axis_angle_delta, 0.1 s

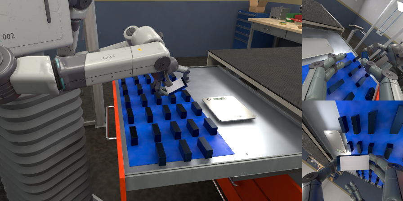R 514 285 192, 6 66 -75, -70 -51 -50, 69, tips 0 -42 145, 12 43 147, -12 43 147. L 425 389 230, 93 -17 -32, -1 -89 46, 38, tips 0 28 145, 12 -27 147, -12 -27 147. Camera 879 -396 514, -51 73 -45, 82 57 1

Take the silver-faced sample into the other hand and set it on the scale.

right position: 0.0 3.4 0.4; rotation: 0.59 0.41 -0.69 8.4; gripper: 5.4; thumb: 0.0 3.2 -0.7; index: 0.0 -2.6 -0.4; middle: 0.0 -2.6 -0.4
left position: 0.6 -0.1 -0.3; rotation: -0.44 0.16 0.88 2.1; gripper: 3.8; thumb: 0.0 0.0 0.0; index: 0.0 0.0 0.0; middle: 0.0 0.0 0.0
